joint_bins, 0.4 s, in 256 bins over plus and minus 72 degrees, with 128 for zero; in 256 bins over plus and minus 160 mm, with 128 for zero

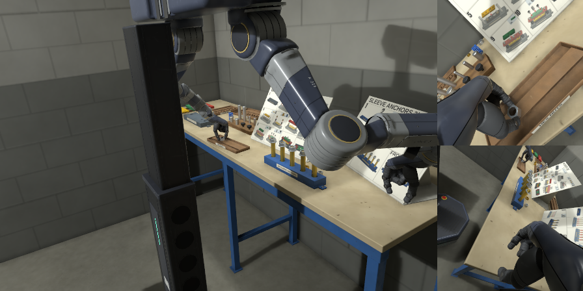R joints 84 51 -80 67 86 -90 -102, 376 -405 144, 0 -1 -100, 14 99 -1, 23, tips 16 20 124, 15 73 125, 7 43 74, -10 41 66, -21 39 60. L joints 85 51 -86 34 106 -45 -81, 388 590 29, 0 0 -100, -99 14 0, 10, tips 15 -29 124, 15 -63 126, 7 -45 63, -10 -42 56, -21 -41 51. Torso joints 808. Base. Camera -358 -833 595, 42 83 -35, 87 -48 -8

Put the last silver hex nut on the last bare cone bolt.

128 128 128 128 128 128 128 61 128 128 128 128 128 128 128 128 128 128 128 128 128 128 128 132 130 126 135 125 127 134 0 128 128 128 128 128 128 128 128 128 127 127 127 128 127 127 128 128 128 128
